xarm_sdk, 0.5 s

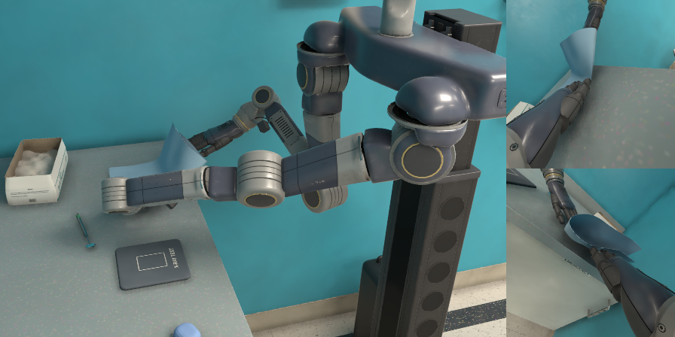R 311 -392 882, 22 -1 -97, 97 -4 22, 30, tips 55 104 75, 27 144 97, 5 153 102, -18 144 98, -40 123 85. L 511 -222 843, -7 -26 -96, 35 90 -27, 30, tips 56 -104 74, 26 -143 97, 4 -153 102, -17 -145 98, -39 -121 88. Camera 604 929 1584, -26 -85 -46, -96 29 1
right.set_servo_cartesian([311.4, -392.2, 881.7, 167.1, 0.1, 87.8])
right.set_gripper_position(262)
right.move_thumb(55.3, 103.8, 74.7)
right.move_index(27.0, 143.7, 96.9)
right.move_middle(4.6, 153.2, 101.9)
right.move_ring(-17.6, 144.4, 97.9)
right.move_little(-40.0, 122.7, 85.3)
left.set_servo_cartesian([510.9, -222.0, 842.7, -164.6, 1.3, 159.0])
left.set_gripper_position(263)
left.move_thumb(55.7, -103.7, 74.2)
left.move_index(26.3, -143.4, 96.9)
left.move_middle(4.2, -153.3, 101.8)
left.move_ring(-17.3, -144.6, 97.7)
left.move_little(-39.2, -120.7, 88.2)

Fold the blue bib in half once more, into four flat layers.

right.set_servo_cartesian([331.7, -380.2, 891.4, 167.2, 0.0, 86.9])
right.set_gripper_position(261)
right.move_thumb(56.0, 103.5, 74.3)
right.move_index(27.0, 143.2, 97.2)
right.move_middle(4.6, 153.1, 102.3)
right.move_ring(-17.8, 144.3, 98.1)
right.move_little(-40.0, 122.6, 85.4)
left.set_servo_cartesian([510.2, -220.9, 838.0, -164.7, 1.2, 159.1])
left.set_gripper_position(132)
left.move_index(26.1, -143.2, 96.2)
left.move_middle(5.2, -145.3, 110.8)
left.move_little(-40.3, -122.9, 84.9)
